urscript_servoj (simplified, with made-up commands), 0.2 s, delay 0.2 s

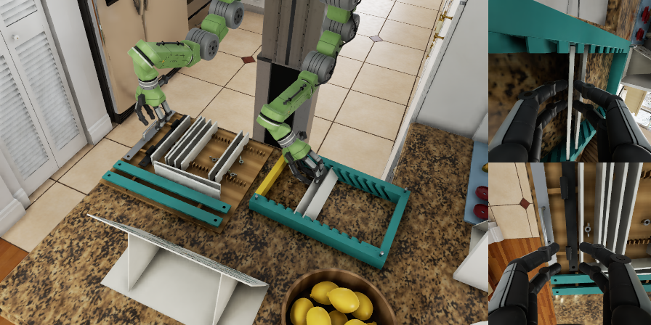R joints 5 8 53 56 68 -157 -25, 557 -237 134, 0 0 -100, 3 100 0, 29, tips 18 -23 147, 18 23 147, -18 23 147, -18 -22 146. L joints -9 -25 65 53 96 117 54, 459 315 39, 4 70 -71, 3 71 70, 8, tips 18 13 147, 18 -11 147, -18 -12 147, -18 13 147. Torso joints 842. Base. Camera 1399 477 1053, -63 -28 -72, -44 90 3
right: servoj([0.0819, 0.1320, 0.9196, 0.9758, 1.1797, -2.7355, -0.4407])
right: rq_move(196)
right: set_thumb([0.018, -0.023, 0.147])
right: set_index([0.018, 0.023, 0.147])
right: set_middle([-0.018, 0.023, 0.147])
right: set_ring([-0.018, -0.022, 0.146])
left: servoj([-0.1575, -0.4355, 1.1262, 0.9165, 1.6798, 2.0428, 0.9406])
left: rq_move(238)
left: set_thumb([0.018, 0.013, 0.147])
left: set_index([0.018, -0.011, 0.147])
left: set_middle([-0.018, -0.012, 0.147])
left: set_ring([-0.018, 0.013, 0.147])
set_torso([0.842])
set_base([0.000, 0.000, 0.0000])

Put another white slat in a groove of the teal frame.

right: servoj([0.1009, 0.1063, 0.9457, 0.9780, 1.1887, -2.7451, -0.4336])
right: set_index([0.018, 0.023, 0.146])
right: set_middle([-0.018, 0.023, 0.146])
right: set_ring([-0.018, -0.023, 0.146])
left: servoj([-0.1813, -0.4427, 1.1489, 0.9155, 1.6565, 2.0831, 0.9250])
left: rq_move(233)
left: set_thumb([0.018, 0.014, 0.147])
left: set_index([0.018, -0.013, 0.147])
left: set_middle([-0.018, -0.014, 0.147])
